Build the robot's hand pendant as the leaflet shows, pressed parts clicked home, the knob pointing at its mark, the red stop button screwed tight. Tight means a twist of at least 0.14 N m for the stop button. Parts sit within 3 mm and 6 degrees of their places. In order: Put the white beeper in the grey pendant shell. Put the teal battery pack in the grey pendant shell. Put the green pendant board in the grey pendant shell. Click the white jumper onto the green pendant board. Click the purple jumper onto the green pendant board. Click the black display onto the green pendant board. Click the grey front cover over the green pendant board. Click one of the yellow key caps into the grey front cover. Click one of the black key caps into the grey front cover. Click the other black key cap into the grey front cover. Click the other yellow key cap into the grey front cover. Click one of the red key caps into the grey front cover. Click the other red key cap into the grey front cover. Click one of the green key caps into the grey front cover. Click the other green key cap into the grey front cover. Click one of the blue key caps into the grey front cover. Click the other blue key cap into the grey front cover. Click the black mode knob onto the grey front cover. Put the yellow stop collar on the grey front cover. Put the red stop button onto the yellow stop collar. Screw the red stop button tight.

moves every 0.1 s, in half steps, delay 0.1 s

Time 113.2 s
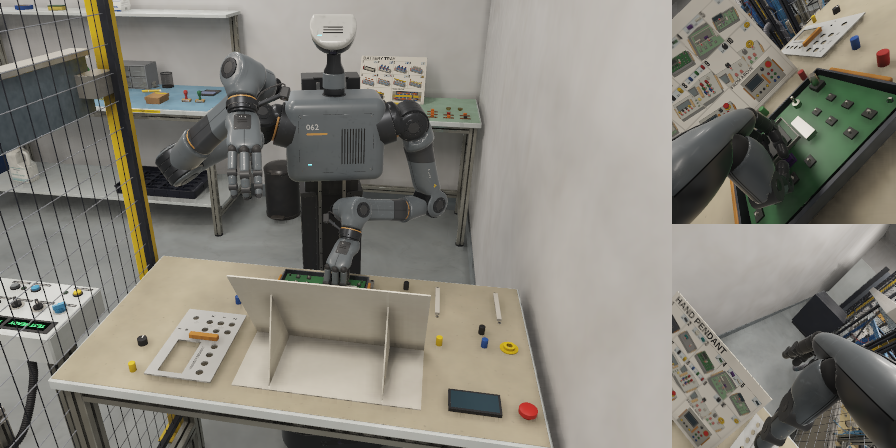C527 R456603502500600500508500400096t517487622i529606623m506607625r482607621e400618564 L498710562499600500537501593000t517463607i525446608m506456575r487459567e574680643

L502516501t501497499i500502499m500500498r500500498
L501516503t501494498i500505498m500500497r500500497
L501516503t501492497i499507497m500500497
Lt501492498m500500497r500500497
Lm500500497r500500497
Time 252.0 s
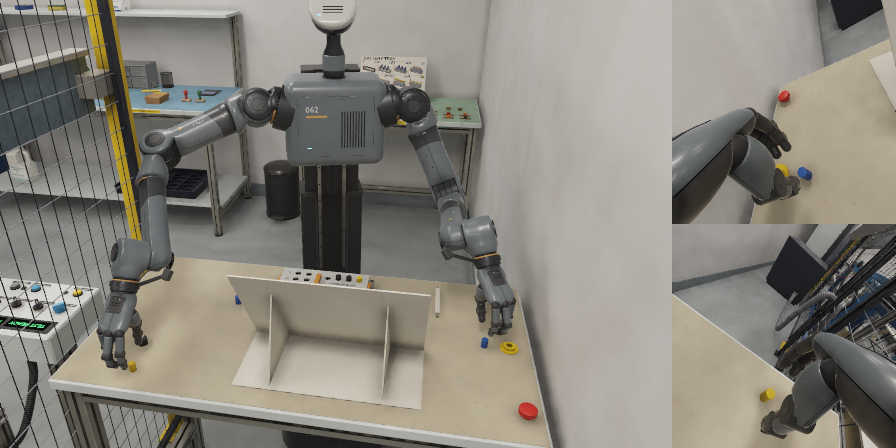C527 R380703487501600500482500402062t517504624i527582625m506582624r487540566e379620594 L589699505499600499466500594035t517479623i526428625m506428625r487460566e583663618

R500526500t500512500i500495500m500495500
R500518500t500511500i499494500m500496500
R500512500t500506500i500499500m500499500
R500506500i500495499m500496499
Ri500499500m500499500
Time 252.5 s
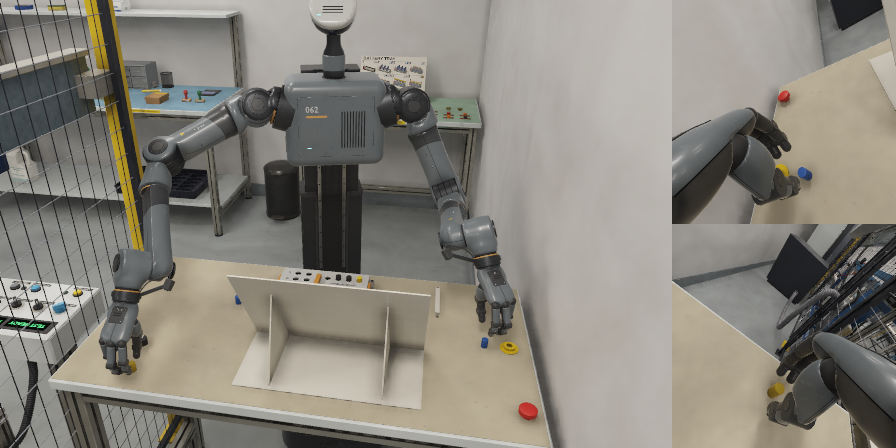C527 R380709487501600500482500402035t517520623i526571625m506571624r487540566e382624593 L589699505499600499466500594035t517479623i526428625m506428625r487460566e583663618

R500500500t500501500
Rt500508499i500497500m500498500r500500499
Rt500502500i500498500m500498500r500500501
Rt500504500i500495500m500496500r500500501
Rt500503500i500495500m500496500
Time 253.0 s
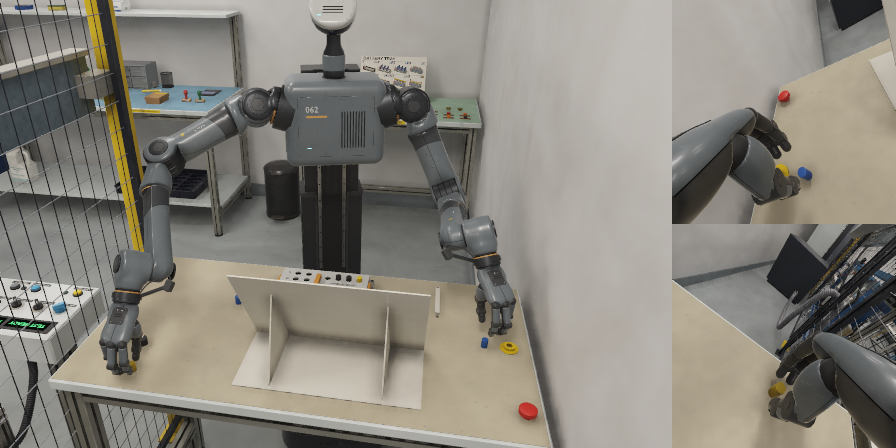C527 R380709487500600500482500402027t517524623i525567625m506568624r487540566e382624593 L589699505499600499466500594035t517479623i526428625m506428625r487460566e583663618

Rt500504500i500495500m500496500
Rt500504500i500495500m500496500
Rt500504500i500495500m500496500
Rt500504500i499495500m500496500
Rt500504500i499494500m500496500
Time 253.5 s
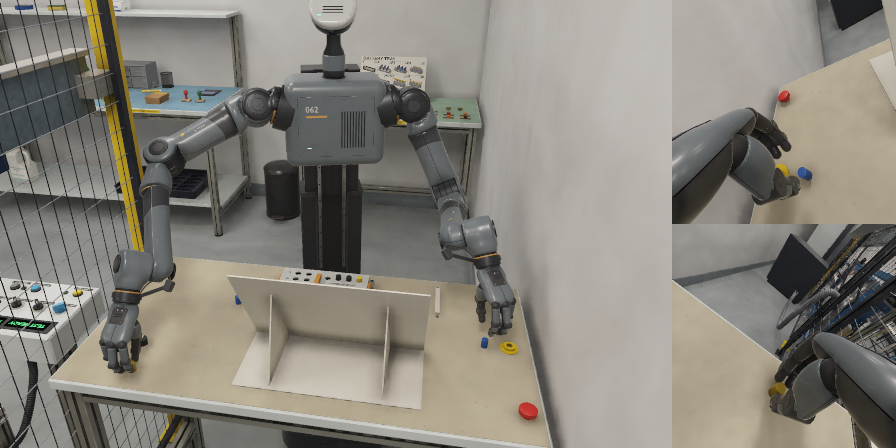C527 R380709487500600500482500402016t517529623i525560625m506562624r487540567e382624593 L589699505499600499466500594035t517479623i526428625m506428625r487460566e583663618

Rt500499500i500499499m500496500
Ri500500499m500495500
Rm500495500
Rm500495500
Rt500504500i500499500m500499500
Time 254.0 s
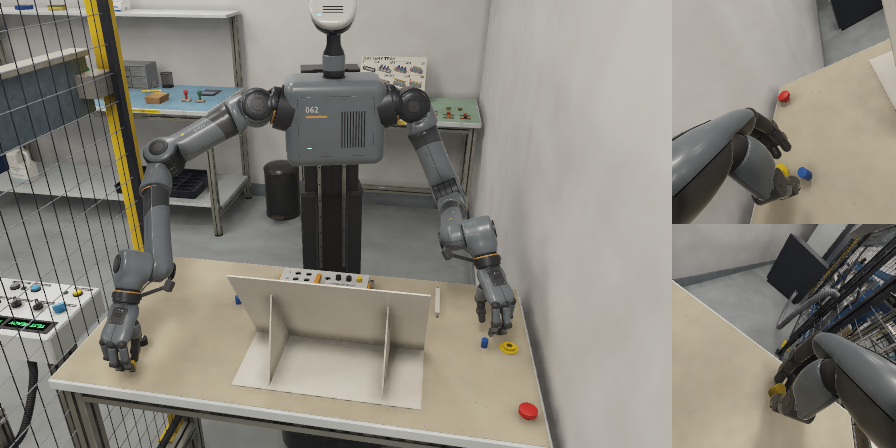C527 R380709487500600500482500402012t517529624i525559624m506555624r487540567e382624593 L589699505499600499466500594035t517479623i526428625m506428625r487460566e583663618

Rt501512498i500495499m500497498r500500498
Rt501515496i499493498m500496497r500500497
Rm500495497r500500497
Rt501513496i499490497m500494497r500500497
Rr500500497
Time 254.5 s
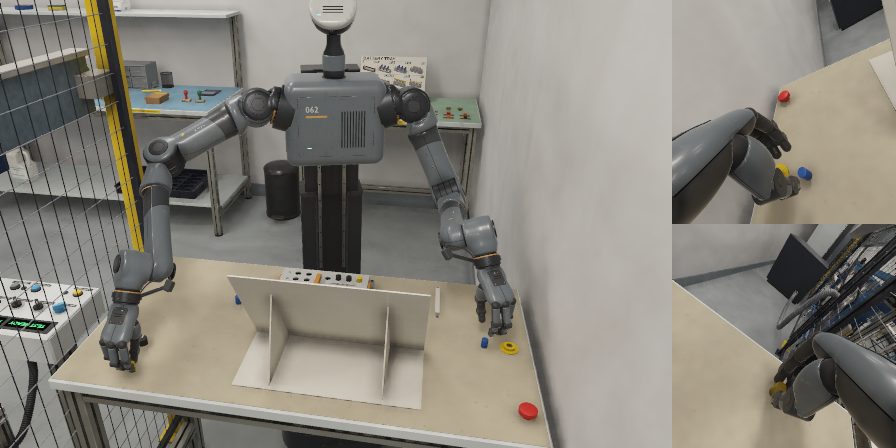C527 R380709487500600500482500402006t517533623i525559625m506553624r487541564e382624593 L589699505499600499466500594035t517479623i526428625m506428625r487460566e583663618

Rr500500497
Rm500495498r500500497
hold
R500490500r500501497e499486497 L500490500e503490499
R500474500e499470497 L500474500e503474499
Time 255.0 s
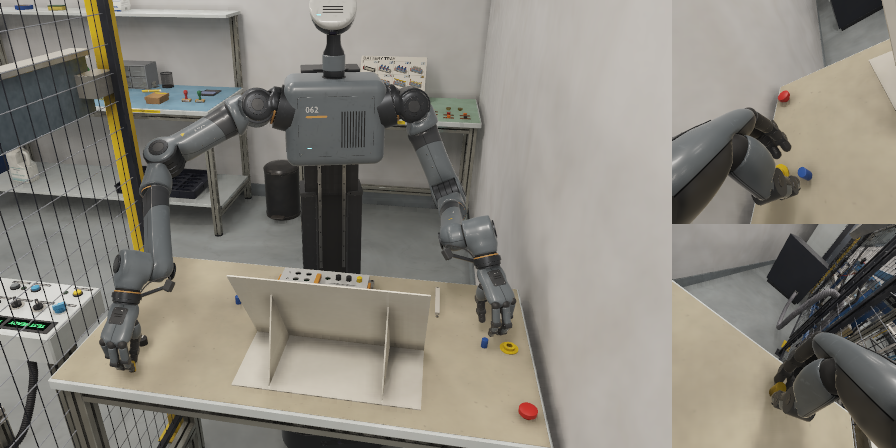C527 R380709487500600500482500402006t516533623i524558625m506552624r487541560e382624593 L589699505499600499466500594035t517479623i526428625m506428625r487460566e583663618

R500458500e498460499 L500458500e501460498
R500450504r500501498e497454501 L500448500e501456498
R499448502e497452503 L500448500e501456498
R500454500e500456500 L500454500e500458500
R500460500e501460498 L502460501e500458500
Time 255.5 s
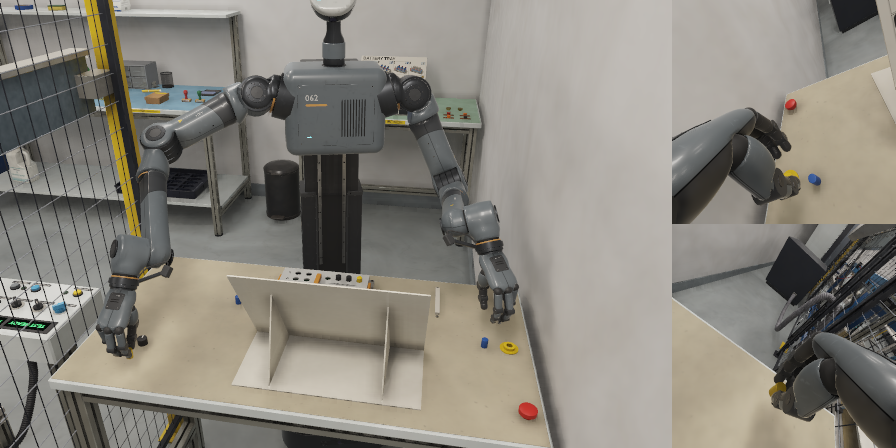C527 R380698487500600500482500402006t516533623i524558625m506552624r486542556e381613593 L589688505499600499466500594035t517479623i526428625m506428625r487460566e584653618

R500470500e503464497 L500470500e499460502
R500484500 L499486502
L499498502
hold
hold
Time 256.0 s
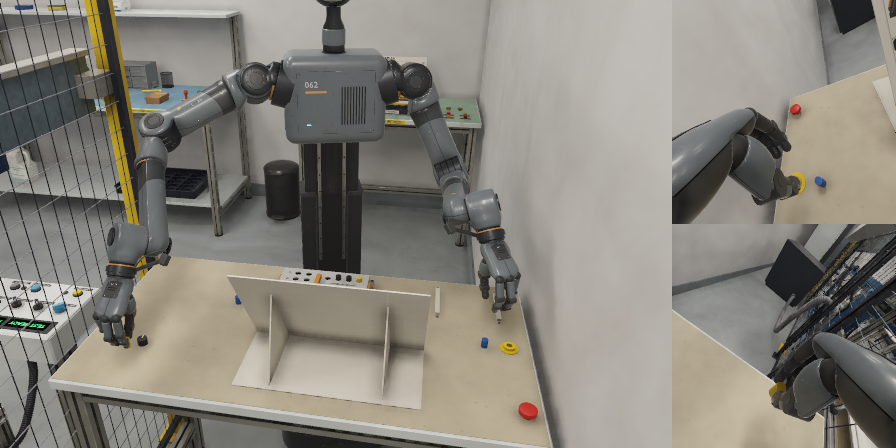C527 R380692487501600500482500402006t516533623i524558625m506552624r486542556e381606592 L589682505499600500466500594035t517479623i526428625m506428625r487460566e583646618

hold
R509498510
R519500521500498500500
R535502539500496500500
R549504552500494500500
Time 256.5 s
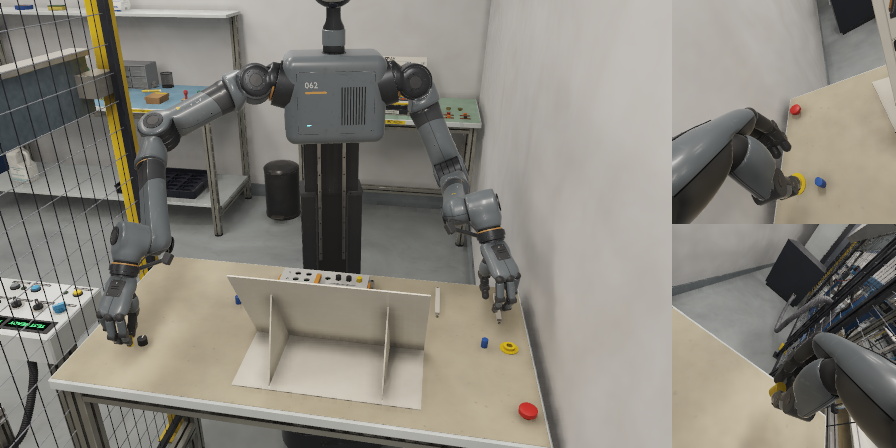C527 R382692489500600500483500402006t516533623i524558625m506552624r486542556e380606594 L589682505499600499466500594035t517479623i526428625m506428625r487460566e584646618

R558508562500492500500t503513496i499489496m500496498
R561508570500492500500t503515495i499488495m500495498
R563504571501492498500t503517494i499487495m500494497
R565500570501492498500t502518494
R564500567502492501500
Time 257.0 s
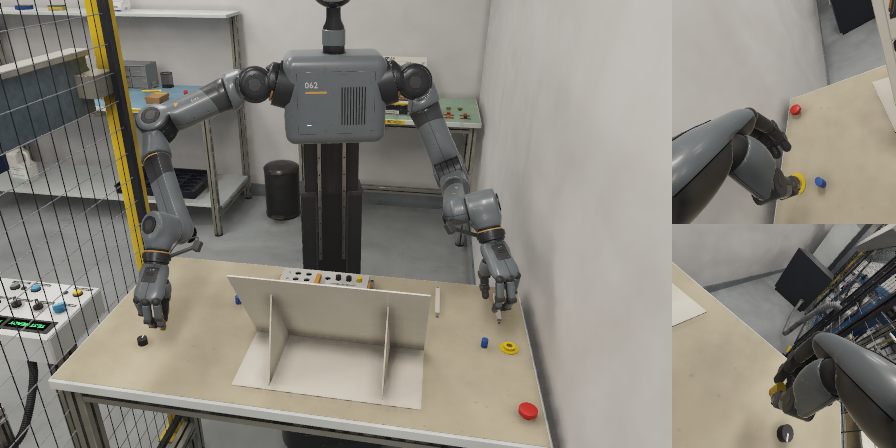C527 R397693506500600500489500401006t517533623i524558625m506552624r486542556e375605607 L589682505499600499466500594035t517479623i526428625m506428625r487460566e584646618

R564502567502492501500
R564502567501492498500
R562500567501492498500
R563498565500492500500e497494527
R563498565500492500500
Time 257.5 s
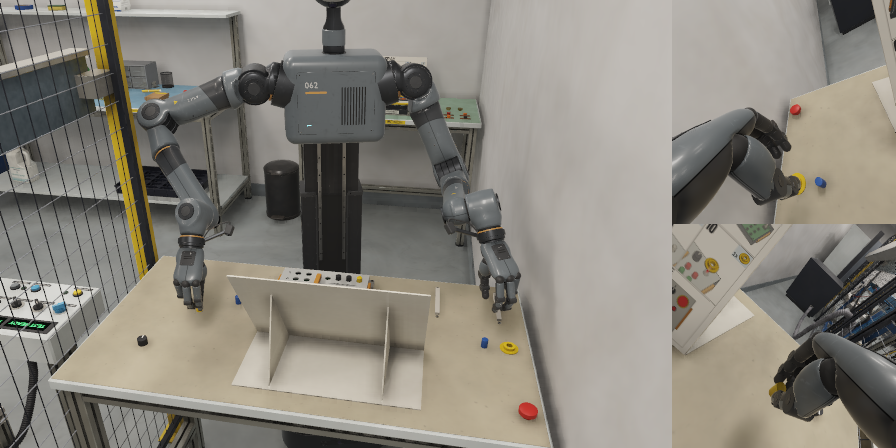C527 R414693525500600500496500400005t516533623i524558625m506552624r486542556e373604618 L589682505499600499466500594035t517479623i526428625m506428625r487460566e584646618

R563502565501492498500
R564506563501492498500
R564504563500492500500
R565500566502492501500
R566500568503494499500
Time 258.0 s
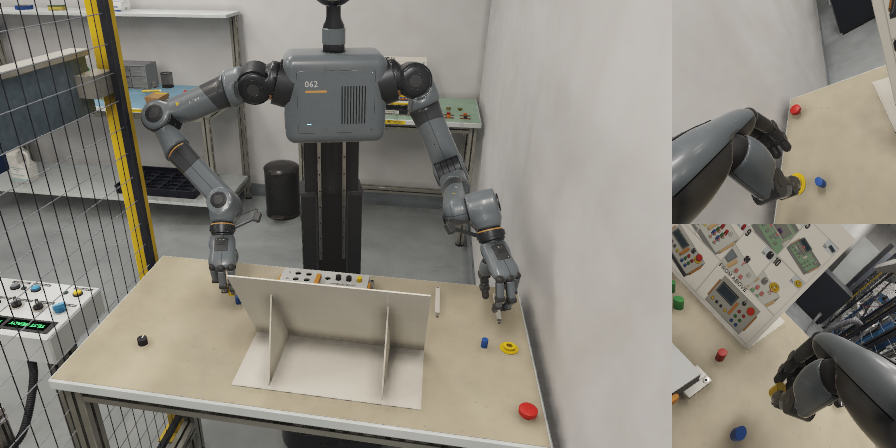C527 R431693542500600499504499400005t516533623i524558625m506551624r486542556e374606625 L589682505499600499466500594035t517479623i526428625m506428625r487460566e583645618

R564502567501492498500
R562502567500492500500t503518494i499487494m500496498e509520524
R563500565500492500500
R564498559500492500500
R566500549500492500500
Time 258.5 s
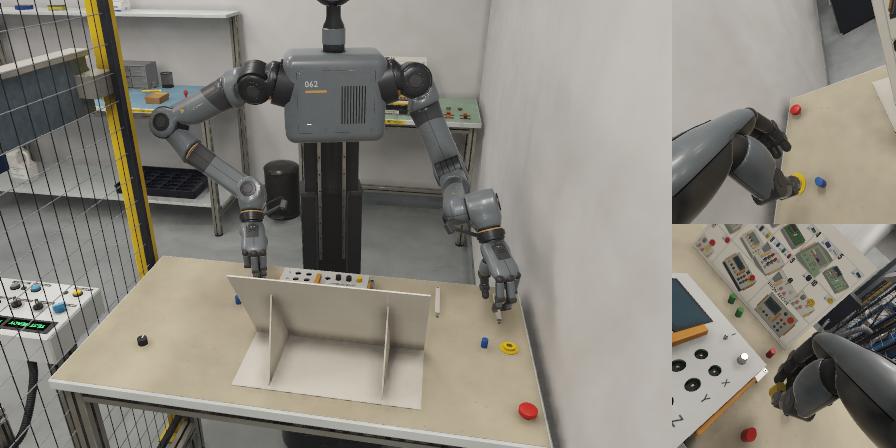C527 R449693561500600500511500401005t517533623i524558624m506551623r486542556e376612632 L589682505499600499466500594035t517479623i526428625m506428625r487460566e583645618

R578502532501492498500
R587502516503492499500e541566485
R591504507502492501500
R592504505500492500500
R591500507501492498500
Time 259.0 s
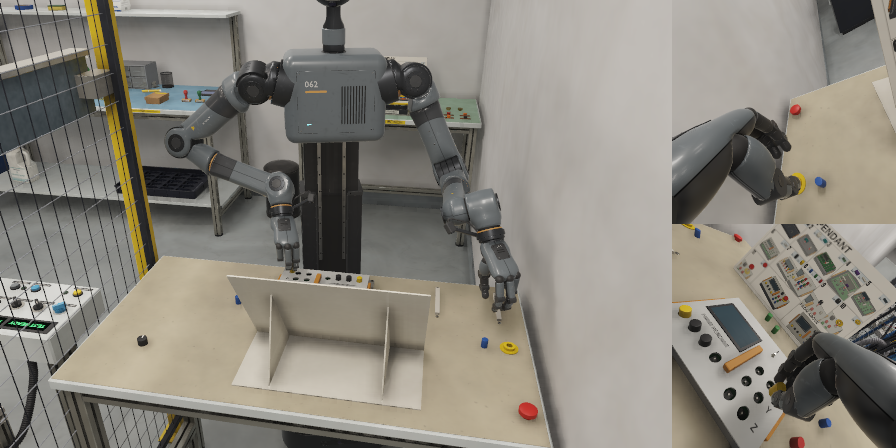C527 R470694569500600500518500402005t517533623i524558624m506551623r486542556e386628633 L589682505499600499466500594035t517479623i526428625m506428625r487460566e583645618

R587498510501492498500e556552477
R573504508500492500500
R557510503500494500500
R532514501
R510516502
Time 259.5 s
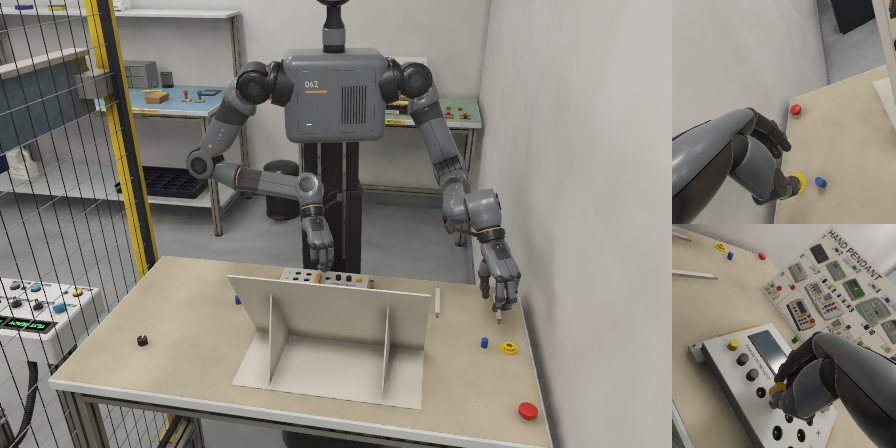C527 R491695571500600500524500403005t517533623i524558624m506551623r486542556e401641628 L590682505499600499466500594035t517479623i526428625m506428625r487460566e583645618

R499516502
R498514499
R499510497
R500506500
R500502500i499486495m500497499
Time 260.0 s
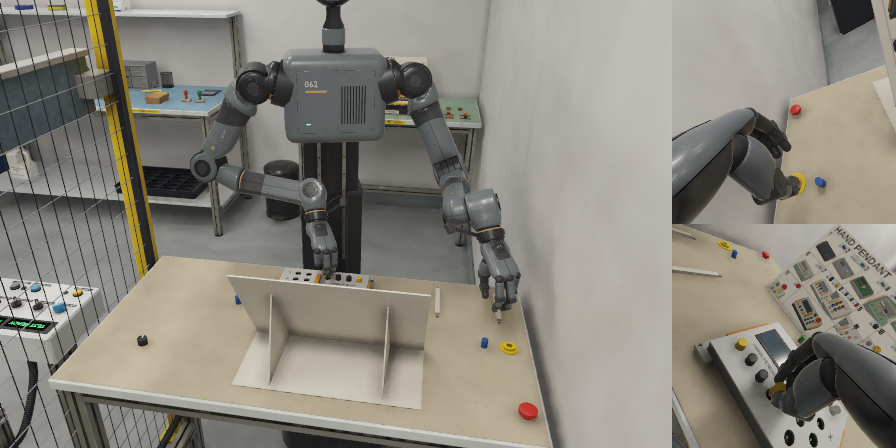C527 R493699571500600501525500403005t517533623i524558624m506551623r486542556e403642628 L589682505499600499466500594035t517479623i526428625m506428625r487460566e583645618

hold
R500500500
hold
hold
R498502499
hold
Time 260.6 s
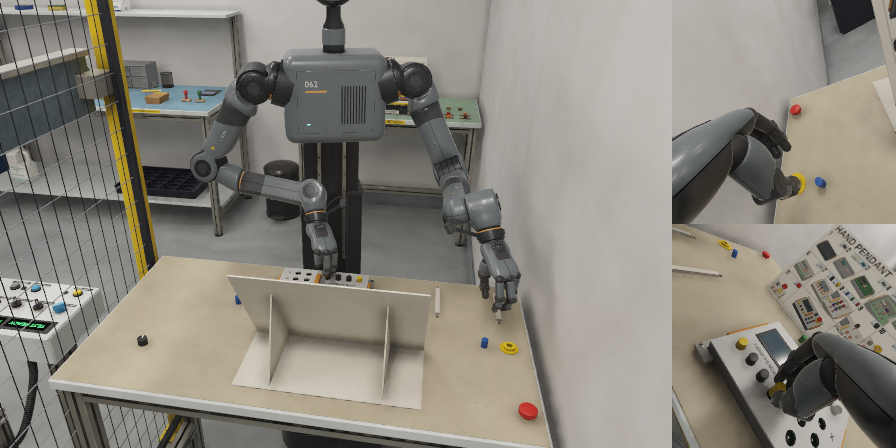C527 R493699571501600501525500403005t517533623i524558625m506552624r486542556e403642628 L589682505499600499466500594035t517479623i526428625m506428625r487460566e583645618

R497504501
R498506499
R498508499
R501506498
R500506500
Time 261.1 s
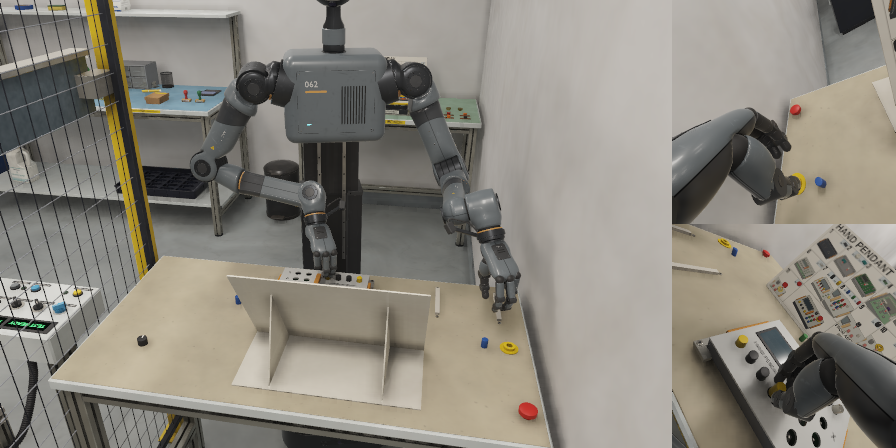C527 R492701571501600500525500403005t517533623i524558625m506551624r486542556e403642628 L589682505499600499466500594035t517479623i526428625m506428625r487460566e583645618

R500508500
hold
hold
R500504500
R501500498
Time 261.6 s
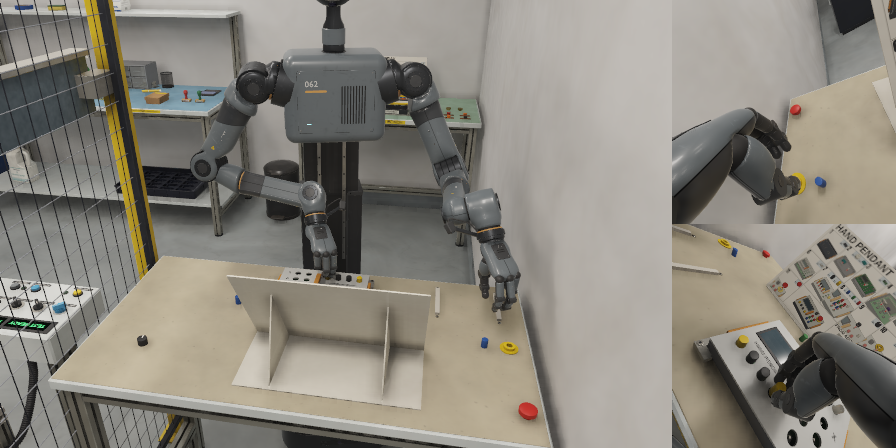C527 R492701571501600500525500403005t517533623i524558625m506551624r486542556e403642628 L589682505499600499466500594035t517479623i526428625m506428625r487460566e583645618

R503502499
R502504501
R502506501
R502510501
R500512500i499485494m500498500
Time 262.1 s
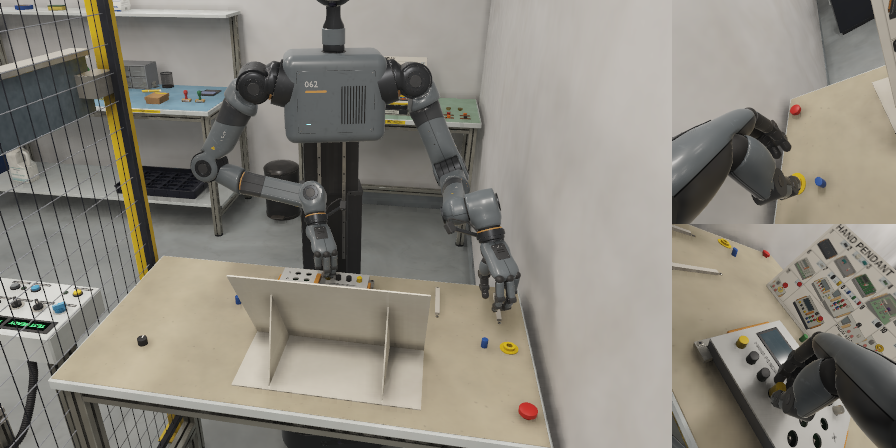C527 R493701570500600500524500403005t517533623i524558625m506551623r486542556e403643628 L589681505499600499466500594035t517479623i526428625m506428625r487460566e583645618

R499514502
R500516500
R500518500
Rt502520494m500501501
hold
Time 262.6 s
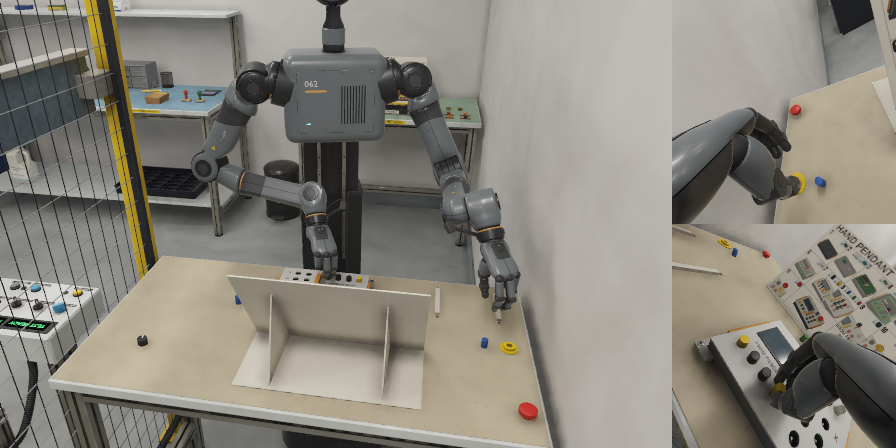C527 R493701571501600500525499403005t517531624i524556624m506549623r486542556e403643628 L589681505499600499466500594035t517479623i526428625m506428625r487460566e583645618

hold
R498508499
R497502501i499489495m500502501e494498493
R500500500
R501498498
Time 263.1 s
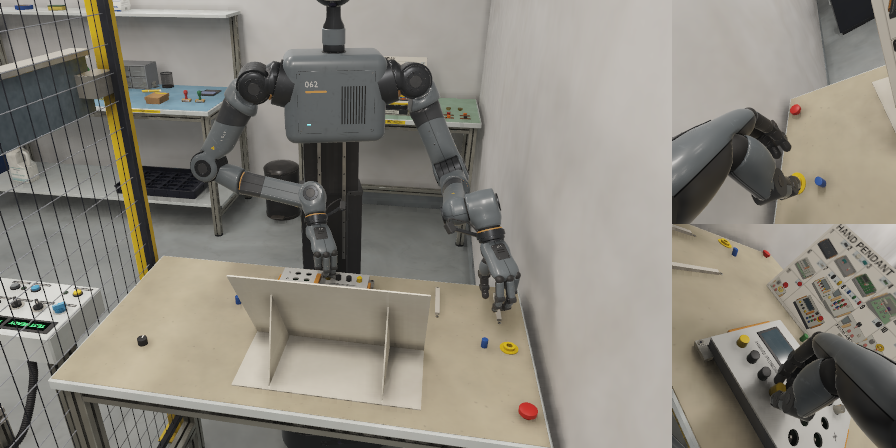C527 R492701571501600500525500403005t517532624i524557624m506551624r486542556e403643628 L589682505499600499466500594035t517479623i526428625m506428625r487460566e583645618

R500498500i499486494m500499499
hold
hold
R500498500
R499498502
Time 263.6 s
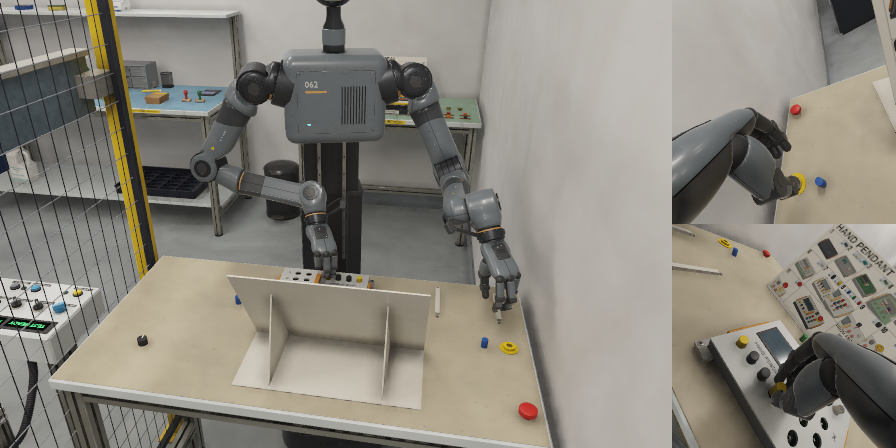C527 R493701571500600500525500403005t516533623i524558624m506552624r486542556e403643627 L589682505499600499466500594035t517479623i526428625m506428625r487460566e583645618

R497498501
R497500501
hold
R499502502
hold
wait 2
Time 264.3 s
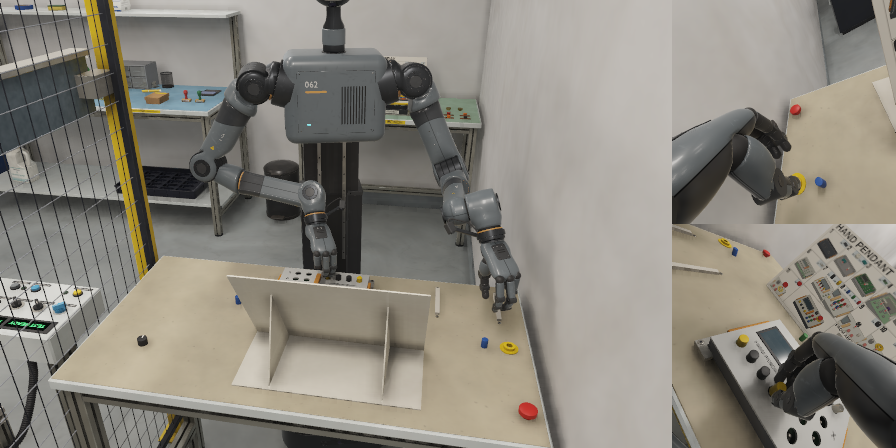C527 R492701571500600501525500403005t516533623i524558624m506552624r486542556e402642628 L589682505499600499466500594035t517479623i526428625m506428625r487460566e583645618

R501502498
hold
R501504498
R500506500
R500506500
R500508500
hold
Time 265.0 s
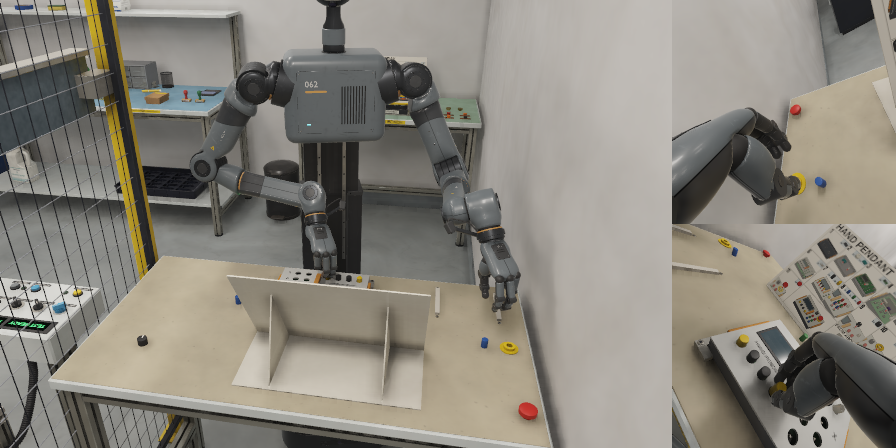C527 R492701571501600500525500403005t516533623i524557624m506552624r486542556e402642628 L589681505499600499466500594035t517479623i526428625m506428625r487460566e583645618

hold
R499504502
R499500502
R501502503
R501504503
R498506504
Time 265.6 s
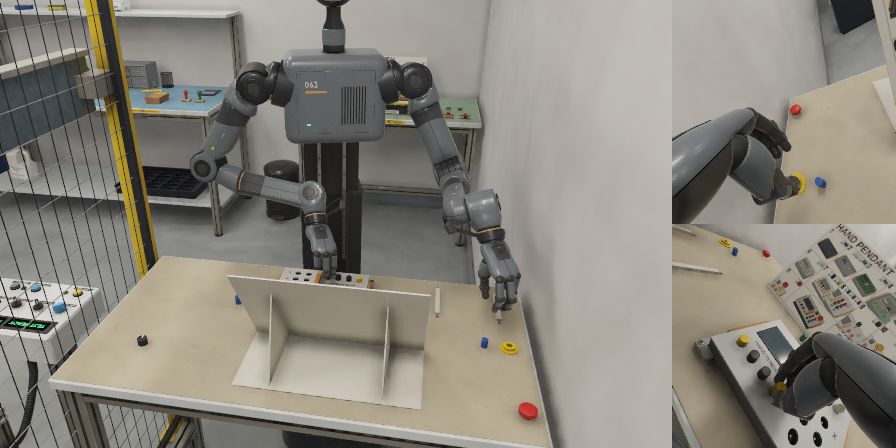C527 R492701571500600500525500403006t516533623i524558624m506552624r486542556e402642628 L589682505499600499466500594035t517479623i526428625m506428625r487460566e583645618

R499506502
R499508502
hold
R499508502
hold
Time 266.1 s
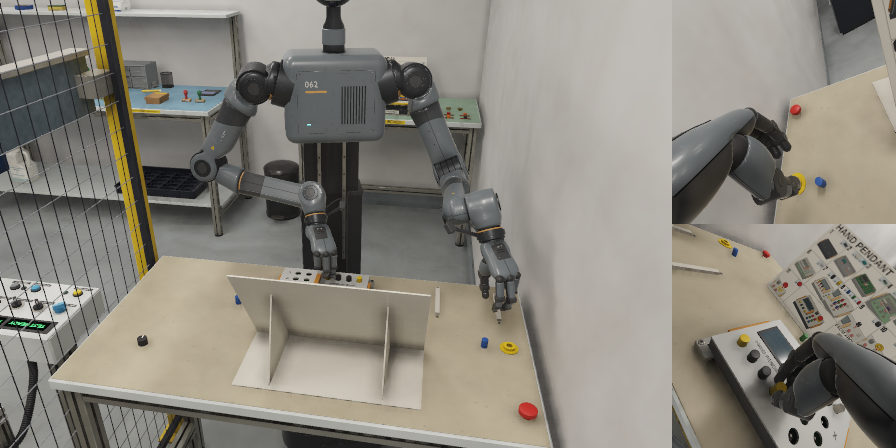C527 R492701571501600500525500403006t516533624i524557624m506552624r486542556e402642628 L589682505499600499466500594035t517479623i526428625m506428625r487460566e583645618

hold
R499502502t504519493
R497498501
R497498501
R500498500
R500500500
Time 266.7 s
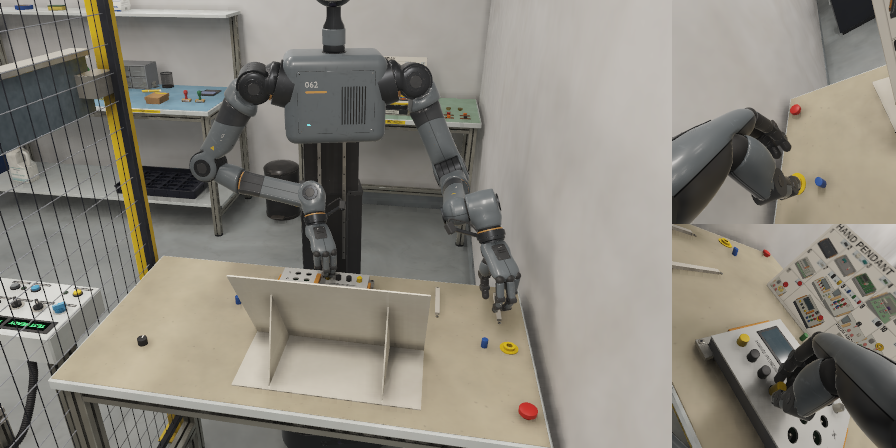C527 R492701571501600501525500403005t516533623i525558624m506553624r486542556e402642628 L589682505499600499466500594035t517479623i526428625m506428625r487460566e583645618

R500502500
R501504498
R501506498
R500506500
R502504501
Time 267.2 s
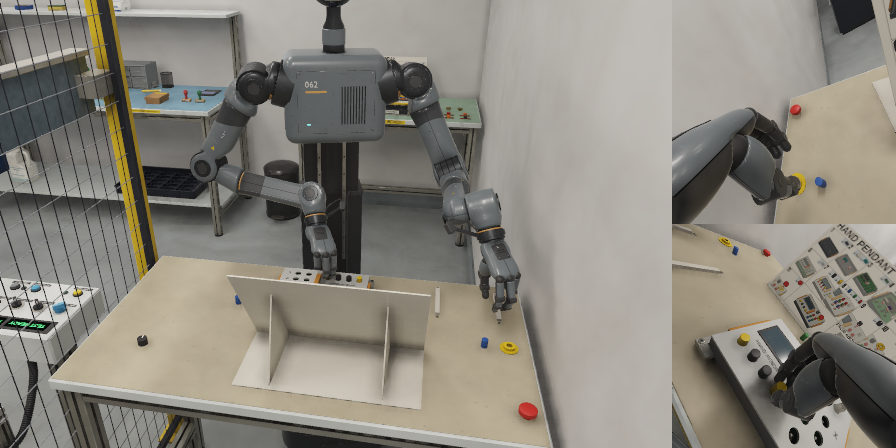C527 R492702571500600501525500403005t517534623i525558624m506553624r486542556e403642628 L589682505499600499466500594035t517479623i526428625m506428625r487460566e583645618

hold
hold
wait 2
R498502499
hold
R497504501
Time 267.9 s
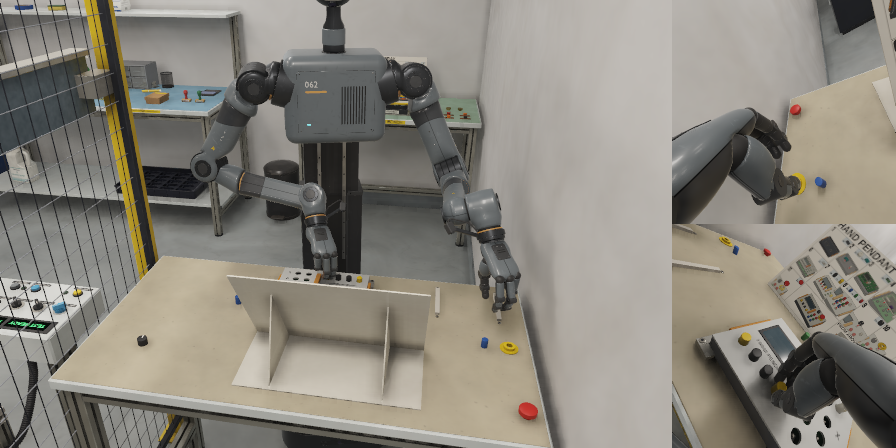C527 R492703571501600501525500403005t517534623i525558624m506553624r486542556e403643628 L589682505499600499466500594035t517479623i526428625m506428625r487460566e583645618

hold
Rt503514496i499488496
R500500500t501505499i500496499m500499500
Rt500499500i500501500m500501500
Rt500499500m500502500
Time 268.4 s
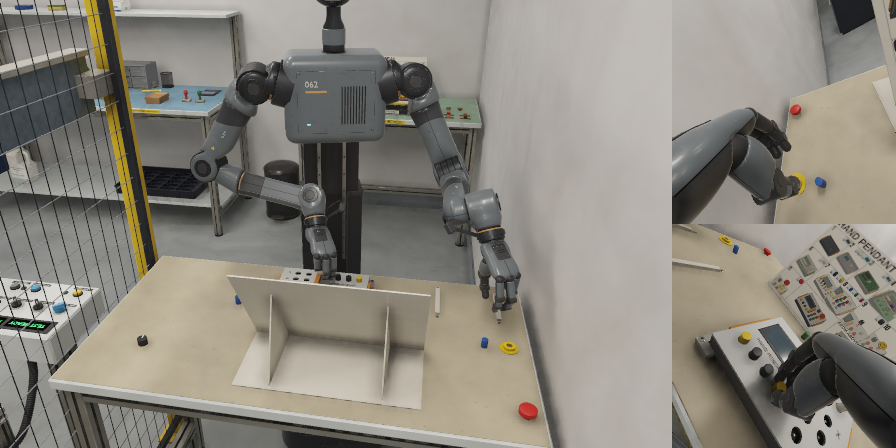C527 R492703571501600500525500403006t517533623i525559625m506553624r486542556e403642628 L589682505499600499466500594035t517479623i526428625m506428625r487460566e583645618

Rt500498500i500502500m500502500
Rt500498500i500502500m500503500
Rt500496500i500504500m500504500
Rm500504500
Ri500503500m500502500
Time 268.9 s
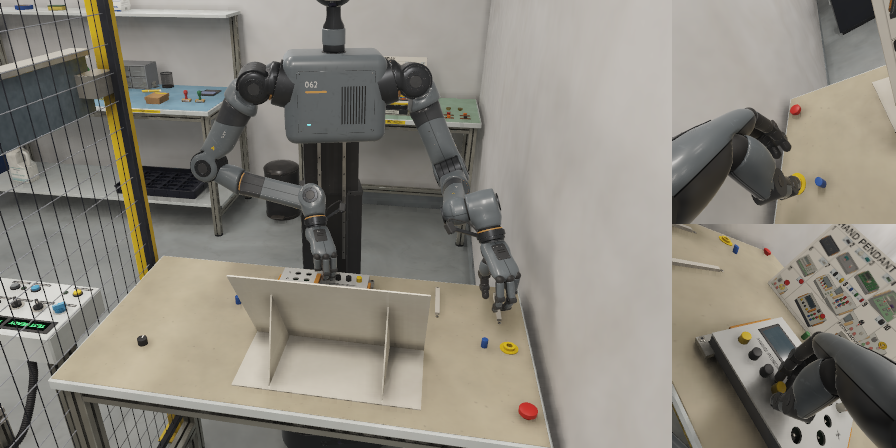C527 R492703571501600501525500403012t517530623i525562625m506556624r486542556e403643628 L589682505499600499466500594035t517479623i526428625m506428625r487460566e583645618

Rt500498500
hold
R500498500
R500494500
Rt500501500i500499500m500503500r500499503
Rt500503500m500505500r500498506
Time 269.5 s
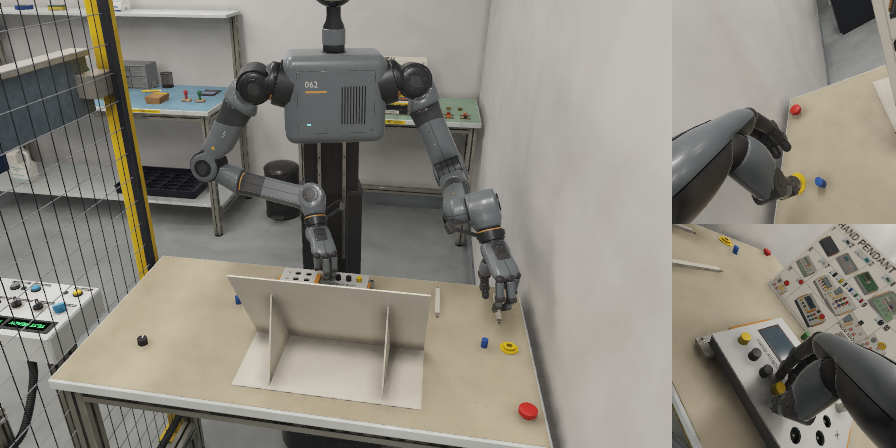C527 R492702571501600501525500403018t516527623i525564625m506558624r486542556e403643628 L589682505499600499466500594035t517479623i526428625m506428625r487460566e583645618

Rr500498506
Rr500499506
Rt500502500i500498500m500497500r500500505
Rt500504500i500495500m500496500
Rt500504500m500495500
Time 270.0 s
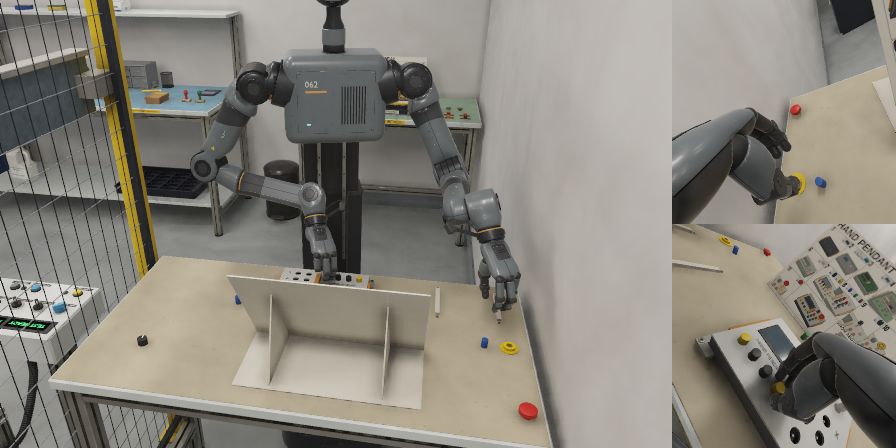C527 R492702571500600501525500403015t517531623i525562625m506561624r487540566e403642628 L589682505499600499466500594035t517479623i526428625m506428625r487460566e583645618

Rt500504500i500495500m500495500
Rt500499500i500500499m500495500
Ri500500499m500495500
Rm500495500
Rt501512497i499494499m500497498r500500499
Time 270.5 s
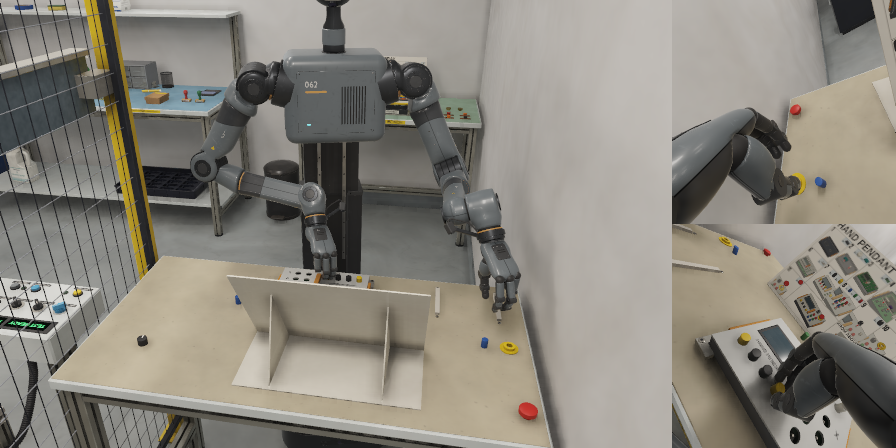C527 R492702571501600501525500403010t516531624i525560624m506554625r487540566e403642628 L589682505499600499466500594035t517479623i526428625m506428625r487460566e583645618

Rt502520494i499490498m500494496r500500497
R500504500i499490497
R500506500t503518493i499488495m500494496r500500497
R500508500t503518494i499486495r500500497
R500510500t503521492i499485494m500493496r500500497
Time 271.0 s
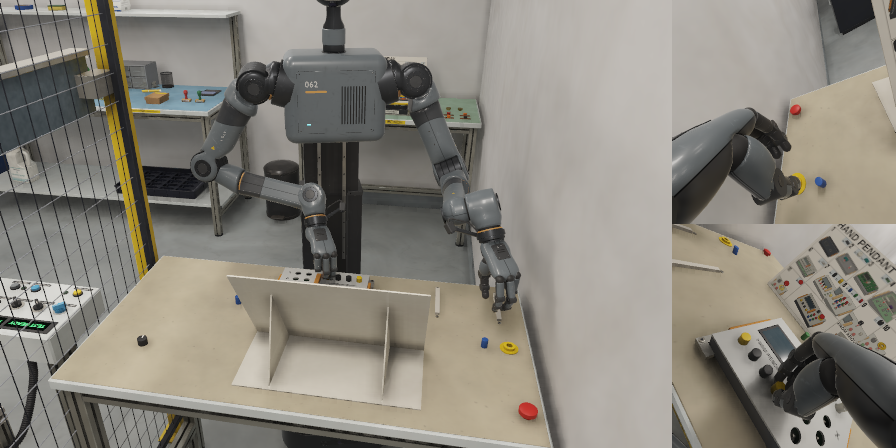C527 R492703571501600500525500403004t516535623i525560625m506551622r487540563e403643628 L589682505499600499466500594035t517479623i526428625m506428625r487460566e583645618

R500512500t504523491i499484494r500500497
R500512500t504525490i499483494m500493497r500500497
R500512500
Ri499483493m500494497r500501498
hold
hold
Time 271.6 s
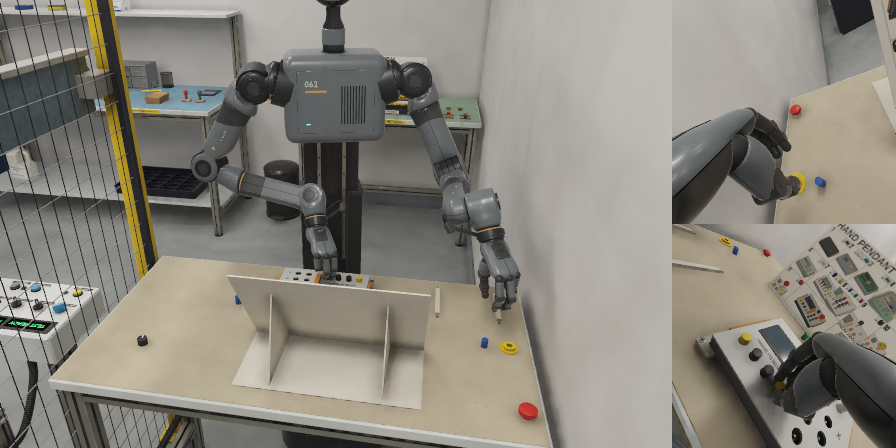C527 R492703571501600500525500403003t516536623i525560625m506550622r487541558e403643628 L589681505499600499466500594035t517479623i526428625m506428625r487460566e583645618

R499506502t505525489r500501499
R499502502
R500498500 L501500498
R498496499
Rt505523490i498481492m500496498r500501500
hold
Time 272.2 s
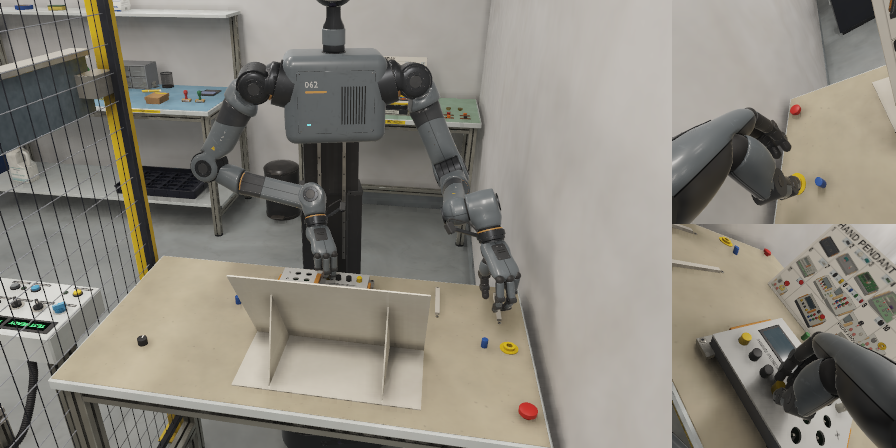C527 R492702571501600501525500403001t516537622i525561625m506549621r487542557e403643629 L589682505499600499466500594035t517479623i526428625m506428625r487460566e583645618

hold
Ri498480492m500498500
Rt504518493i499485494
R500500500t501506498i500495498m500500499
Rt500499500i500501500m500501499
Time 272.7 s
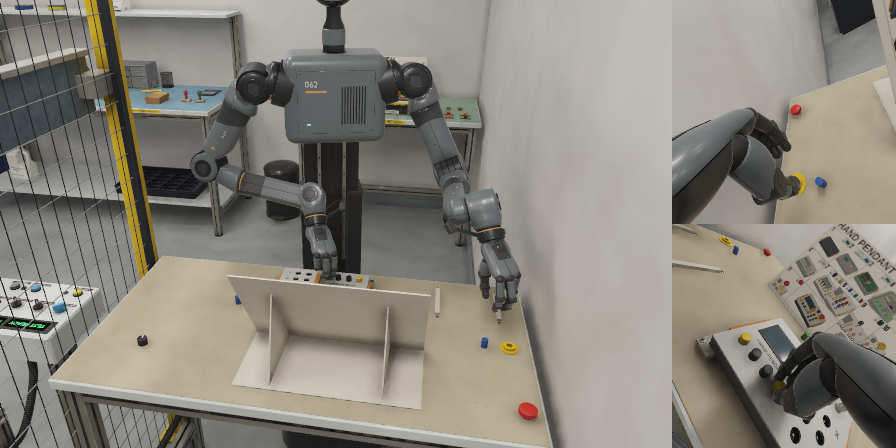C527 R492702571501600501525500403002t516537622i525561625m506549622r486543557e403643629 L590682505499600499466500594035t517479623i526428625m506428625r487460566e584645618

Rt500499500i500501500m500502500
Rt500498500i500501500m500502500
Rt500498500i500501500m500503501
Rt500495500i500504500m500508501r500499501
Rt500495500m500514502r500499505
